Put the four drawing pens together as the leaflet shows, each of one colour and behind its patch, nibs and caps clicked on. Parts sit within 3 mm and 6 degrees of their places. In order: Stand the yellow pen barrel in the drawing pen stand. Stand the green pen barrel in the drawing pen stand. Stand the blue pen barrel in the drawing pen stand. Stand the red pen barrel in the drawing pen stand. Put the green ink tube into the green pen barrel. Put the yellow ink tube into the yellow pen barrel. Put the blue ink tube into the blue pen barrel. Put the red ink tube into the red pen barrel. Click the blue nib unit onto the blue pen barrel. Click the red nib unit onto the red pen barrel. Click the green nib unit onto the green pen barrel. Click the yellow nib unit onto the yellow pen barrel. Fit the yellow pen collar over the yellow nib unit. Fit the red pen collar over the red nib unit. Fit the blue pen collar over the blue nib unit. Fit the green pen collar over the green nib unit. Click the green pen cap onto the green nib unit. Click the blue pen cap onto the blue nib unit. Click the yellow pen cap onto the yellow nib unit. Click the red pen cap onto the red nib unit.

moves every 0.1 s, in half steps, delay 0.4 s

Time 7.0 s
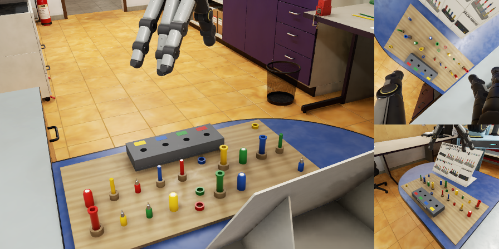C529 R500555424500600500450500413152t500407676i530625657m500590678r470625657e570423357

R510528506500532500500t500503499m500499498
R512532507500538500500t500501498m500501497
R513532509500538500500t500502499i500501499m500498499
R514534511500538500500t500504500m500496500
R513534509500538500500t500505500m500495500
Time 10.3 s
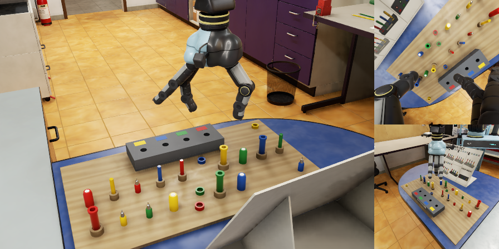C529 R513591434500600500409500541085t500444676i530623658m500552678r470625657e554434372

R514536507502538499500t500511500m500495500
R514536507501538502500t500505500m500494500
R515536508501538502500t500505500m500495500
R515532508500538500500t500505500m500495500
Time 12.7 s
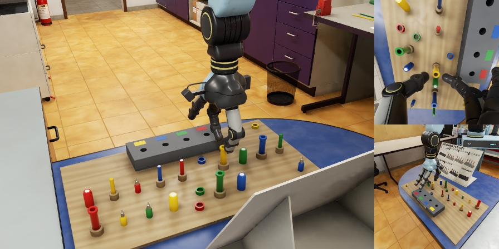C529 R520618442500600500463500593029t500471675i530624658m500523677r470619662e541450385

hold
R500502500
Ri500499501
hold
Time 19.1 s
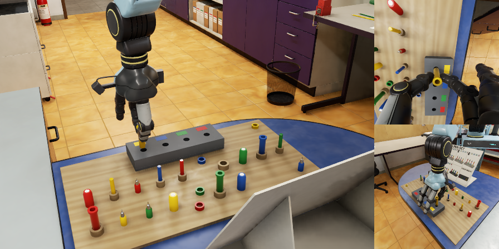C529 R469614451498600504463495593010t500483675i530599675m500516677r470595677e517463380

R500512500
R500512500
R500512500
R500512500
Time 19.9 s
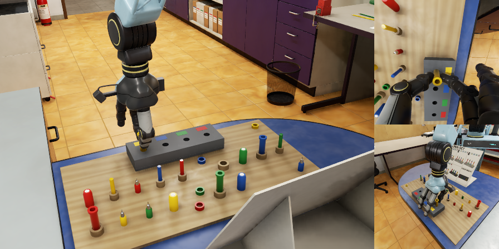C529 R469619451498600504463495593010t500483675i530599675m500516677r470595677e515466382

hold
hold
hold
R500500500
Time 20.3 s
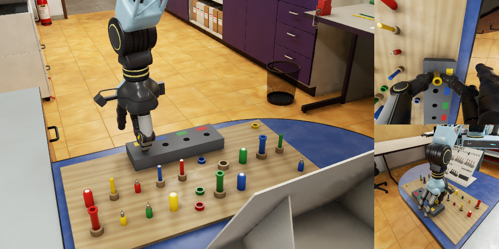C529 R469622451498600504463495593010t500483675i530599675m500516677r470595677e515468382

R500502500
R500504500
R500504500
R502504499
R500500500
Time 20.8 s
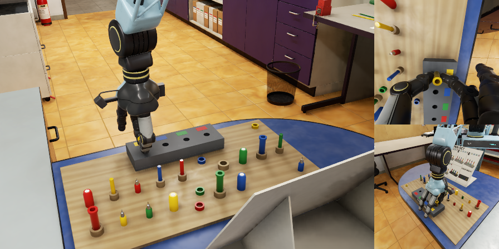C529 R469623451498600504463495593010t500483675i530599675m500516677r470595677e515468383

hold
hold
hold
hold
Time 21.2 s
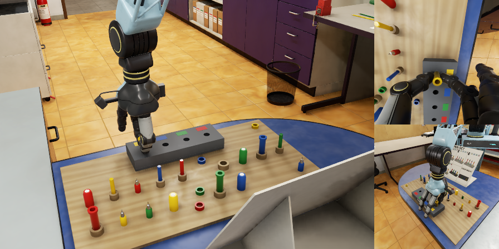C529 R469623451498600504463495593010t500483675i530599675m500516677r470595677e515469383

hold
Rt500507497m500489496
Rt500502499m500497499
Rt500499500m500501500
hold
Rt500499500
Rt500499500m500501500
Rt500496500m500503500
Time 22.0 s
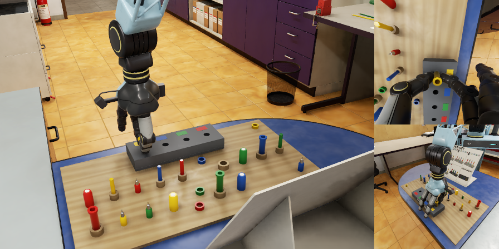C529 R469623451498600504463495593011t500482675i530599675m500517678r470595677e515469383

Rt500491500i500511494m500508500r500512493
Rt500491500i500518488m500508500r500519490
Ri500517488m500505500r500520488
Ri500508494r500516489
Ri500507495r500510492
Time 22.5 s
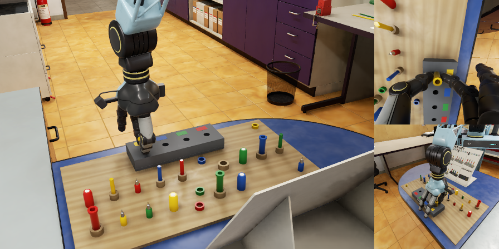C529 R469623451498600504463495593015t500480676i530599675m500519678r470595677e514469383

Ri500506495r500510492
Ri500505496r500505496
Ri500505496r500503497
Ri500505496
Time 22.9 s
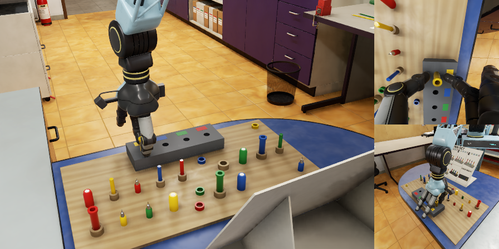C529 R469623451498600504463495593031t500472676i530614666m500526678r470615665e514469383

Ri500505495r500502498
hold
R502492499i500504496r500504496
R502480499i500503497
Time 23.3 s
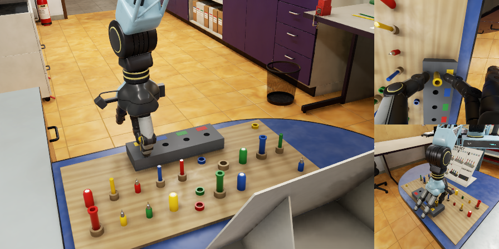C529 R469623451498600504463495593031t500472676i530619662m500526678r470623658e514469383

R502466499i500503497
R500456500
R510448493i500503497r500504496
R523444483i500506495
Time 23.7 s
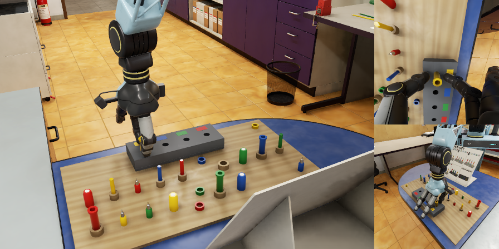C529 R469623451498600504463495593031t500472676i530620661m500526678r470622659e515468383

R542458467499502498500r500503497
R556482455499504498500i500505496
R565498451499506498500i500503497
R569502449500508500500t500499500m500501500r500503497
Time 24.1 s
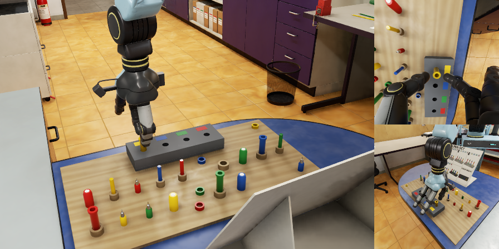C529 R469616451498600505463495593031t500472676i530619662m500526678r470622659e517463380

R571500448498508501500
R572500446497508499500
R572496446499508498500r500503497
R571496444499508498500
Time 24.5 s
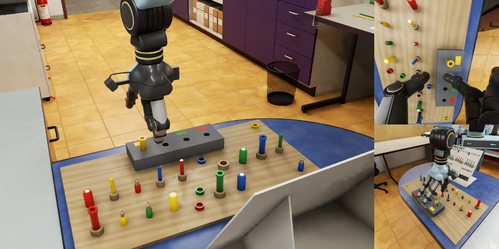C529 R480609442498600505465495593031t500472676i530623658m500526678r470621660e523453374

R569498445500506500500
R568502448500506500500r500503497
R563504450497508499500
R557502453497508499500r500503497
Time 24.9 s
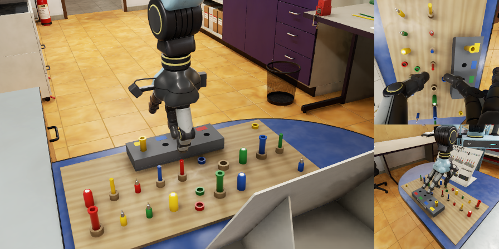C529 R495609431498600505470495595033t500471676i530625657m500527678r470620661e529445370

R545510465499508498500r500503497
R530522479499506498500r500503497
R513528489499506498500r500503497
R505524497500508500500
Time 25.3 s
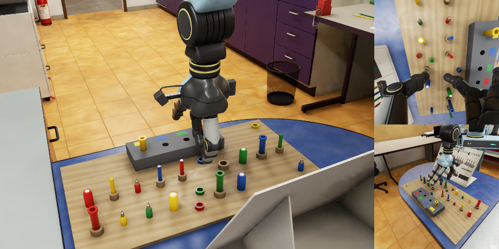C529 R507609422498600505474495596033t500471676i530625657m500527678r470619662e536439367

R502514499500506500500r500505496
Rr500506495
hold
Rr500505496
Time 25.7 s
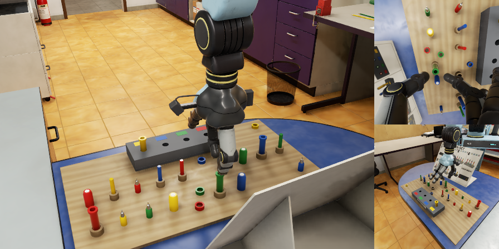C529 R515612415499600504479495598033t500471676i530625657m500527678r470616664e537439367

Rr500505496
Rr500505496
Rr500503497
hold
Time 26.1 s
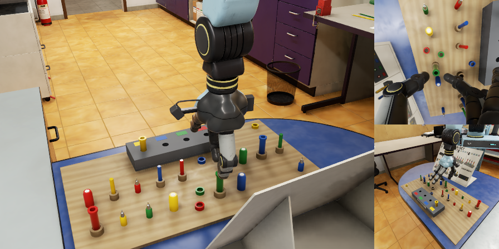C529 R515615415499600504482496598033t500471676i530625657m500527678r470618663e536440368

hold
hold
R499506498m500499500
R501516497t500501500
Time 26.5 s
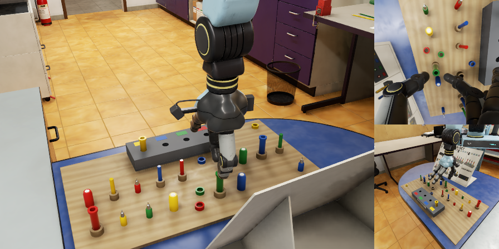C529 R515615415499600504482496598033t500471676i530625657m500527678r470623658e536440368

R501526497t500502499i500499501m500496499r500499501
R502532499t500501500i500500501m500499500r500501500
R502532499t500501500m500498500r500500501
R503532501t500505499i500496503m500493498r500496503
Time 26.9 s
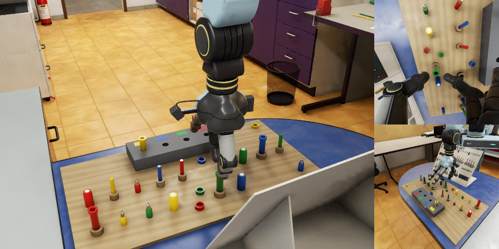C529 R515615415499600504482495598033t500471676i530625657m500527678r470624657e536440369

R502526499t500501500i500499500m500500501r500500499
R500518500t500503499i500501499m500496499r500501500
Rt500499501m500503501r500503498
hold
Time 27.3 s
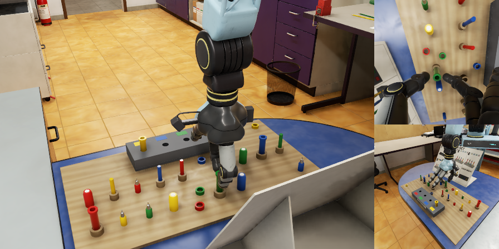C529 R515621415499600504482496598030t500472675i530625657m500525678r470625657e534444373

Rt500499501i500505496
Rt500502500m500497500
Rt500505500m500496500
Rm500496500
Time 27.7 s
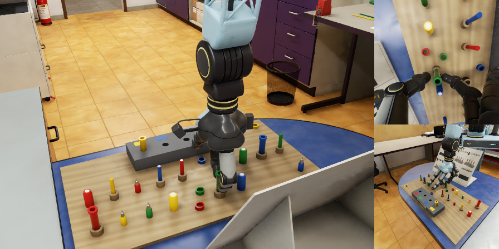C529 R516625415499600504482496598024t500474675i530620661m500521677r470624657e532447376

Rt500505500m500496500
Rt500502500m500500501
Rt500503499i500498501m500495499r500499501
Rt500501500i500499500m500499500r500499500
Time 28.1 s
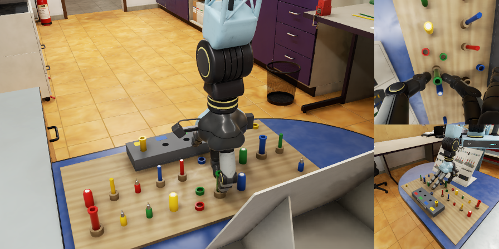C529 R516625415499600504482496598022t500476676i530625657m500521678r470625657e533447376

Rt500502500m500497499
Rt500506498i500497503m500491497r500498501
Rt500510497i500496504m500485494r500497503
Rt500510496i500492506m500484493r500495504
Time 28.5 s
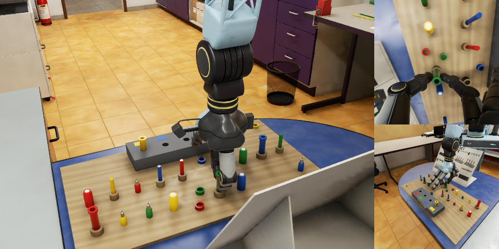C529 R516625415499600504482496598016t500479676i530624658m500519678r470625657e533447376

Rt500510496i500492506m500485494r500494504
Rt500509497i500492506m500487495r500493505
Ri500492505r500493505
Rt500508497i500492505r500492505
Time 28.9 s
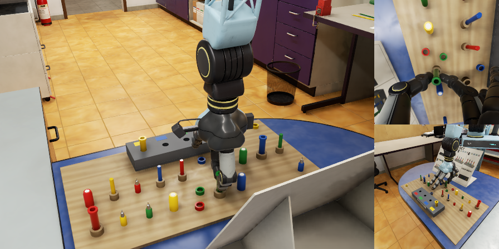C529 R516625415499600504482496598011t500481675i530621660m500515677r470617663e533447376

Ri500492505m500488495r500495503
R500490500t500507498i500492505m500489496
R499476498i500492504r500497502
R502460499i500492504r500496502
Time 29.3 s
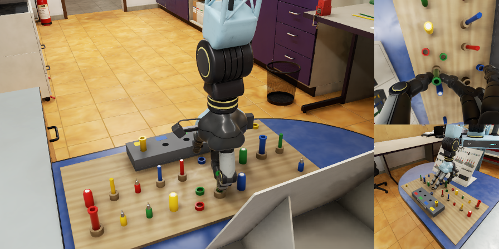C529 R516625415499600504482496598010t500482675i530611667m500515677r470610669e533447376

R503446501t500506498i500493503m500490497r500497501
R500432509500496500500m500491497
R494426516500492500500t500505498m500492497r500497501
R482446542499490498500t500503499i500500501m500494498r500496502
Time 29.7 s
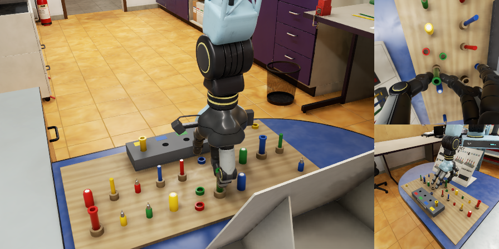C529 R516623415499600504482496598011t500481675i530601673m500515677r470605672e533445374

R471474569499490498500i500503499m500495498r500498501
R464494588499490498500t500502499i500506497m500496498r500502499
R464498592500490500500i500507496r500505497
R465498590501490502500i500508496r500507496
